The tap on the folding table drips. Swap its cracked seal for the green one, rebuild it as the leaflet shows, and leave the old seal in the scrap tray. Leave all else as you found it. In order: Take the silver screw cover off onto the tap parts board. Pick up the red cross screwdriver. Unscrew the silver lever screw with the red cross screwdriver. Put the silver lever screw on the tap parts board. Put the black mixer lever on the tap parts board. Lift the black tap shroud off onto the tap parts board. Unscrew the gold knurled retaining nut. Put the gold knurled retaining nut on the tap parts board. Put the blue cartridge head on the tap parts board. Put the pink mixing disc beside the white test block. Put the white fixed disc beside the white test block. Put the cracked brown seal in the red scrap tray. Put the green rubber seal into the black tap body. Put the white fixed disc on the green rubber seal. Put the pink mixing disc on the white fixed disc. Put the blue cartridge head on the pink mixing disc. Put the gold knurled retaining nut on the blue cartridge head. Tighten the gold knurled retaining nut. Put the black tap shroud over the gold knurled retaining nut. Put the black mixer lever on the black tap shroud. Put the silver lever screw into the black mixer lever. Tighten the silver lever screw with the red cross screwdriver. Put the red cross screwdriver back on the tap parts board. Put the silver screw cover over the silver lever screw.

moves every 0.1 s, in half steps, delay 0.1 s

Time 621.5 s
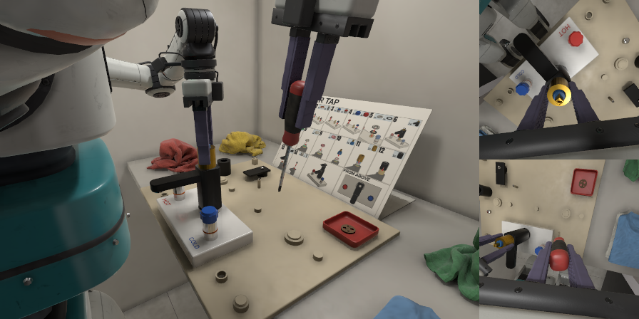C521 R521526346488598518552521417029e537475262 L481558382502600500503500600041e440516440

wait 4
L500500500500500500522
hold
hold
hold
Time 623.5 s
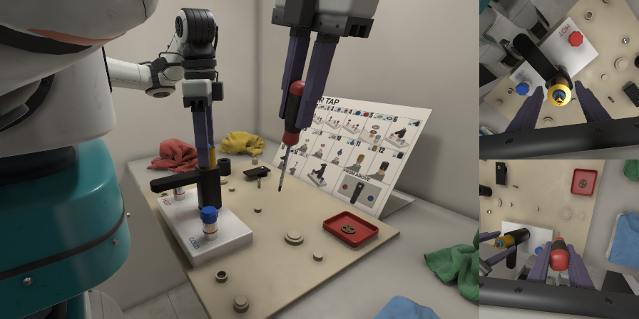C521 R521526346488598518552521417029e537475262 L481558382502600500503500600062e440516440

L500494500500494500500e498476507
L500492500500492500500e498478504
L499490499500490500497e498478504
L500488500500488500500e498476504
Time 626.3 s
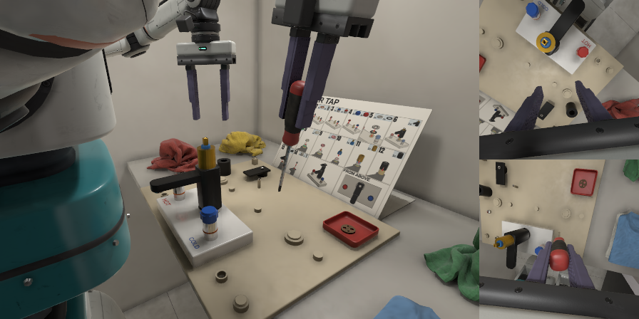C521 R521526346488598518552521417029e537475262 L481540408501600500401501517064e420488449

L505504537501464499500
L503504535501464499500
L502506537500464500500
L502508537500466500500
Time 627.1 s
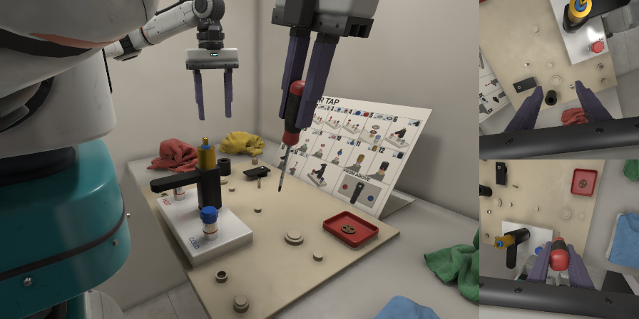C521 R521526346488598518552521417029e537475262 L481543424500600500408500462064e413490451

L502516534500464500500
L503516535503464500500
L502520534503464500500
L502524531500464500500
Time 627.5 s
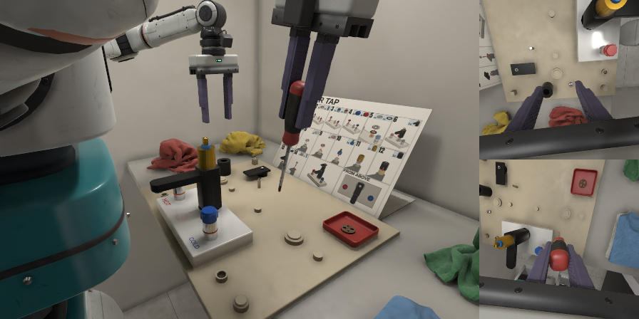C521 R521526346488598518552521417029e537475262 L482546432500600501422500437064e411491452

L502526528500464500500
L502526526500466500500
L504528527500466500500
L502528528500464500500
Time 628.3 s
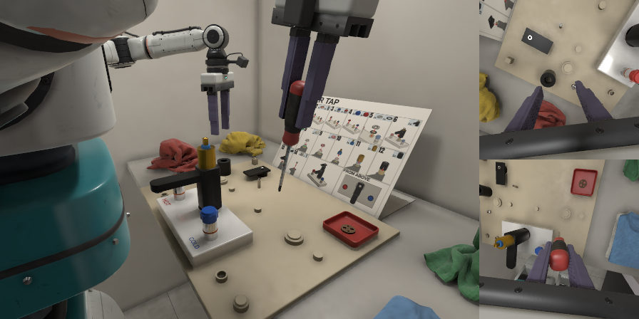C521 R521526346488598518552521417029e537475262 L482558444499600500467500406064e409496452

L500528523500464500500
L502528523500466500500
L501530518500466500500
L500530514500466500500
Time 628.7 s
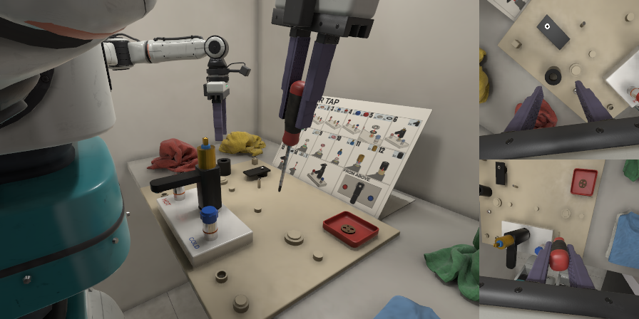C521 R521526346488598518552521417029e537475262 L482565449499600500494500400064e408498452

L498530513500466500500
L501530510501468499500
L500530506501470499500
L500528506500472500500
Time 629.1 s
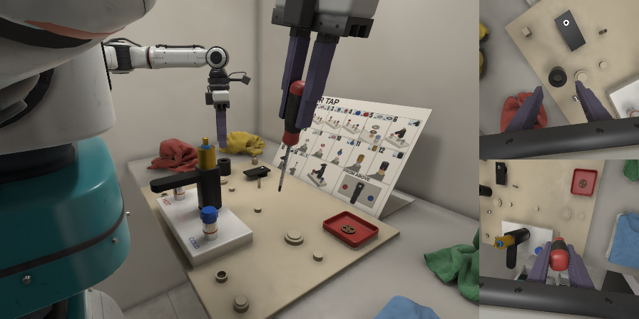C521 R521526346488598518552521417029e537475262 L482572451499600500520500402064e408500452

L500526506500476500500
L501524501500478500500
L501520499500482500500
L500518497500484500500
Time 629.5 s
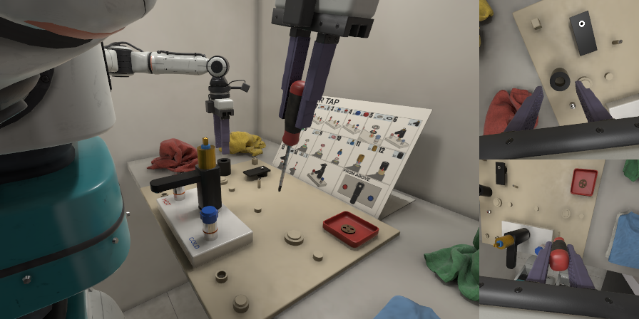C521 R521526346488598518552521417029e537475262 L482577452499600500539500408064e408503452

L500516500500486500500
L500514503500488500500
L501512501500490500500
L500510500500492500500
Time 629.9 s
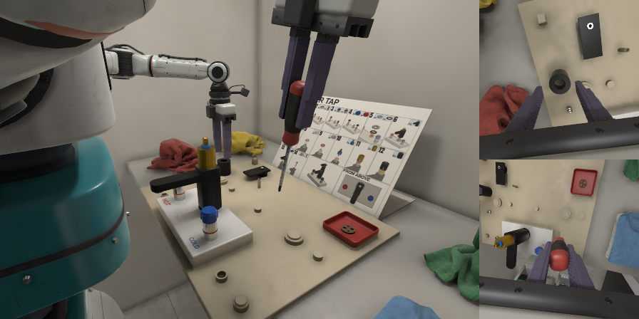C521 R521526346488598518552521417029e537475262 L482581452499600499549500413064e408504452

L501508499500492500500
L503506500500494500500
hold
L500500500
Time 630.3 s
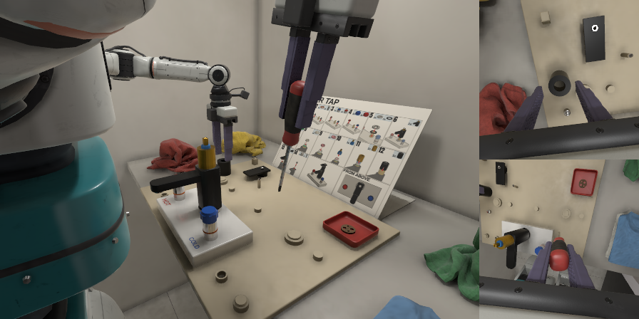C521 R521526346488598518552521417029e537475262 L482583452499600499554500416064e409505452

hold
hold
L500504500
L500510500
L501516499
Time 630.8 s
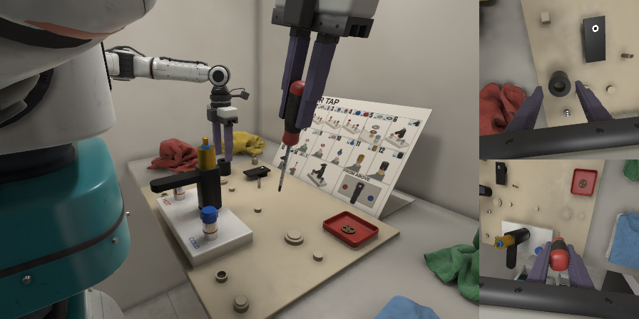C521 R521526346488598518552521417029e537475262 L482584452499600499554500416064e409505452

L501518499
L500520500
L497522500
L499520501
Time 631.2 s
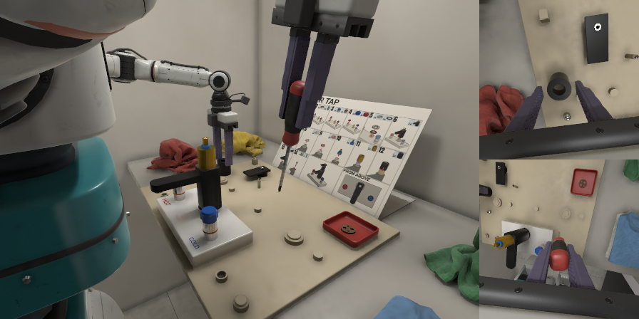C521 R521526346488598518552521417029e537475262 L482588451499600499554500416064e410506452

L499518501
L500516500
L500512500
hold
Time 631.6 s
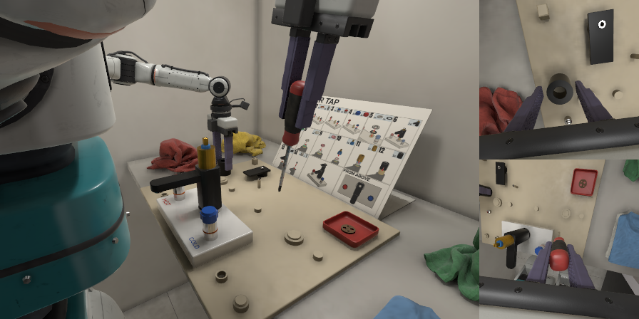C521 R521526346488598518552521417029e537475262 L482592452499600499554500416064e410508452

hold
hold
L501500501501500499460
L501500501501500499460
L500500500500500500460
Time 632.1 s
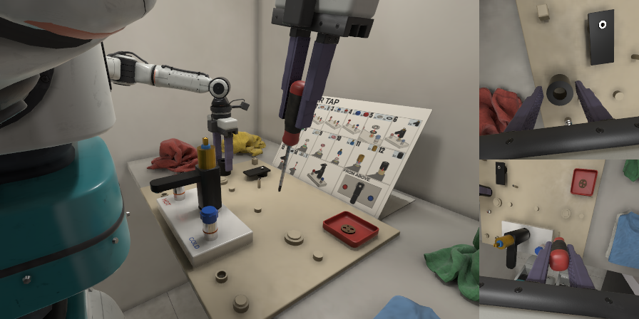C521 R521526346488598518552521417029e537475262 L482592452499600500554500416064e410508452

hold
L500500500500500500460
L500500500500500500490
L500500500500500500490
L500500500500500500490
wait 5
L500496500
L499492499
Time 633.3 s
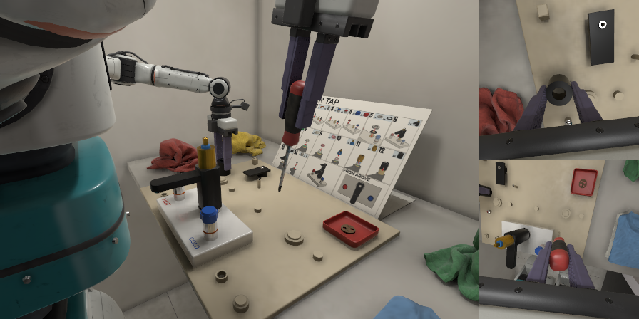C521 R521526346488598518552521417029e537475262 L482592452499600500554500416047e410508452

L499484499
L499478499
L499472499
L500468497
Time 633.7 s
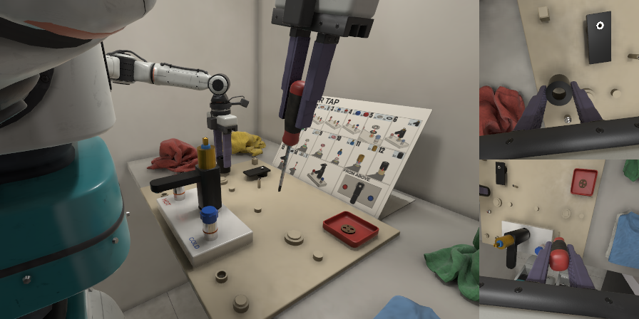C521 R521526346488598518552521417029e537475262 L482589452499600500554500416047e409507452

L501458499
L503450500
L501444499
L499440496e497472503
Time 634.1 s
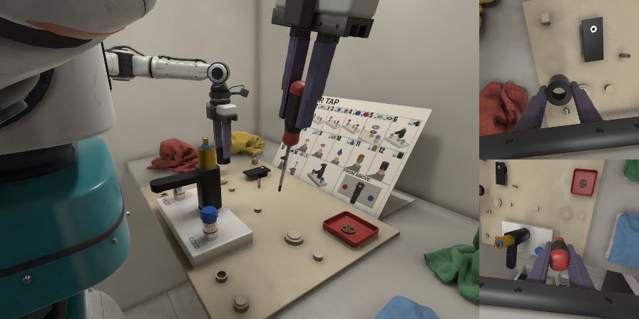C521 R521526346488598518552521417029e537475262 L482580451500600500554500416047e408505452

L497440486
L498442477
L498442469
L498444466
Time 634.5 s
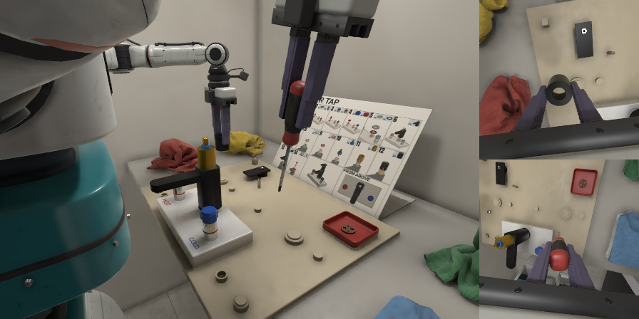C521 R521526346488598518552521417029e537475262 L482567448500600500554500416047e408499452

L497446465
L498446466
L499446467
L499446465
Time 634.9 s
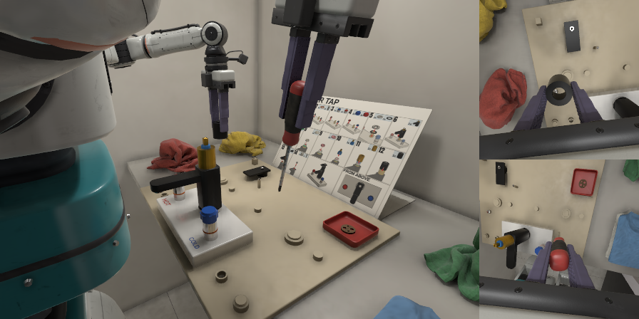C521 R521526346488598518552521417029e537475262 L482554441500600500554500416047e409495452

L501448463
L499450462
L498456458e513474496
L497462450
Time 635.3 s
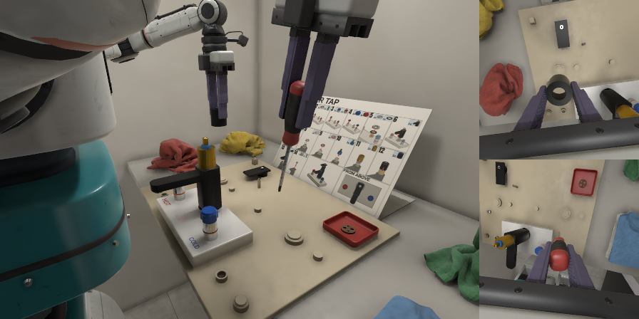C521 R521526346488598518552521417029e537475262 L481543433499600500554501416047e412491451

L494468445
L493472440
L494480439
L497488439
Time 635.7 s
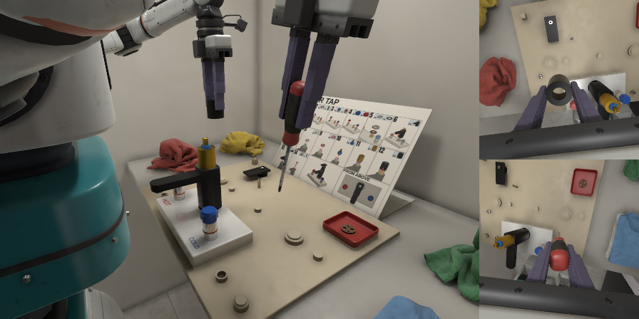C521 R521527346488598518552521417029e538475262 L480535421499600500554501416047e415486450

L499492438
L499494438
L499496435e527484488
L497494433e527480485
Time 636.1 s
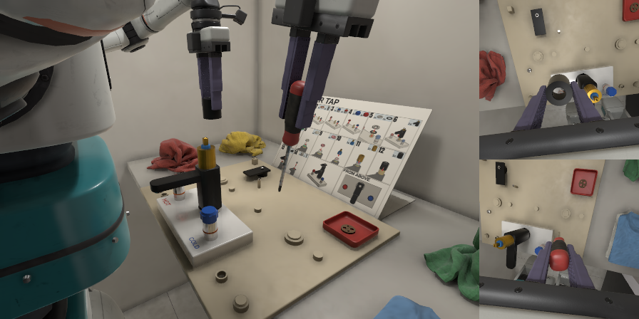C521 R521526346488598518552521417029e537475262 L480533407499600500554501416047e421484448

L493494435
L493496438
L497496439
L497500442
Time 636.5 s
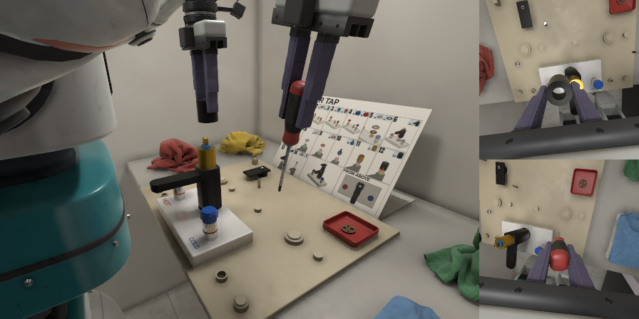C521 R521526346488598518552521417029e537475262 L479532393499600500554501416047e428480445

L498514455
L499530470
L500538486
L500536497
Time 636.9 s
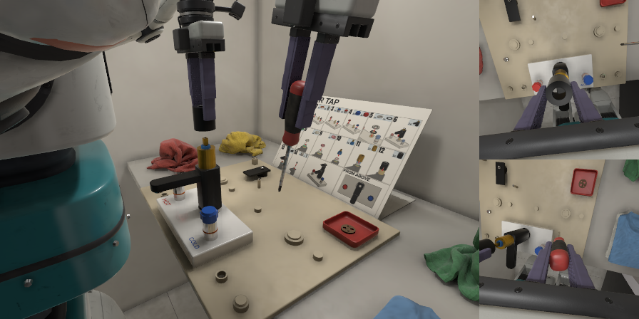C521 R521526346488598518552521417029e537475262 L478535383499600500554501416047e435479442

L500528500
L500522500
L499516501
L499512501
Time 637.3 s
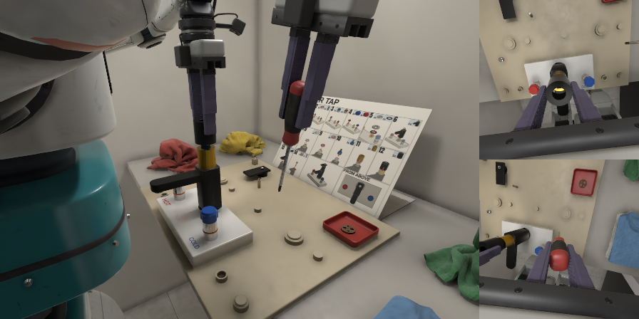C521 R521526346488598518552521417029e537475262 L479542382499600500554500416047e435483442

hold
hold
hold
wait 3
L500500497
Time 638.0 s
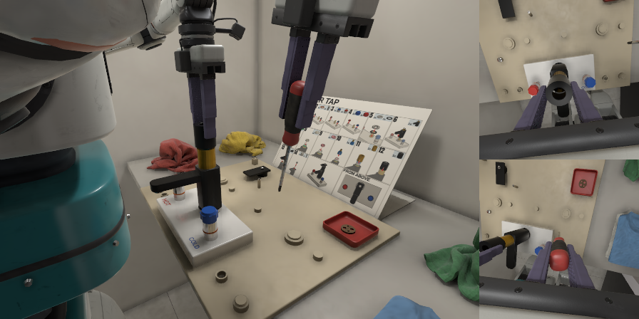C521 R521526346488598518552521417029e537475262 L478543382499600500554500416047e435483443

L500502497
L500504500
L499506501
L500506500
